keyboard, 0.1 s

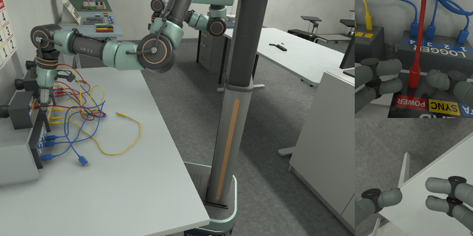R -107 413 1364, -8 100 1, -34 -2 -94, 24, tips 0 -21 129, 12 20 130, -12 20 131. L -422 421 710, -27 96 -4, 36 6 -93, 25, tips 0 22 130, 12 -20 130, -12 -20 130. Base. Camera 580, 2 53 85, 100 -5 0

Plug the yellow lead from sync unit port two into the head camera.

R> x1 L> d1 x1
